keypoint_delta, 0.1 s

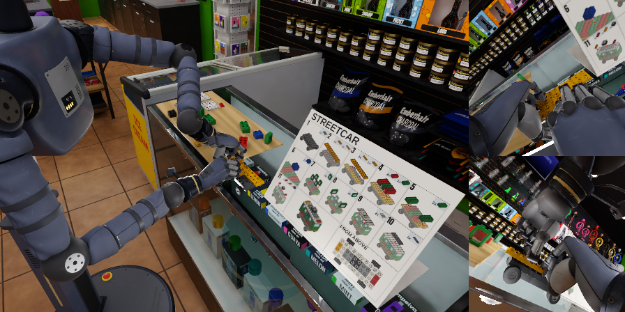R 11 622 793, 77 50 39, 44 -87 23, 0, tips 21 44 80, 17 48 125, 6 43 74, -10 40 66, -22 39 60. L -12 630 839, 10 99 -2, -85 8 -52, 22, tips 17 -22 106, 17 -74 109, 6 -44 69, -9 -41 61, -21 -40 55. Base. Camera 674, 0 58 82, 100 0 0

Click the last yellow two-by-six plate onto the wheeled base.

R500500500500500500500500500t500501500i500498499m500500500r500500500l500500500 L500493500500500500500500500t499500500i500501499m500500504r500501503l500500502 B500500500
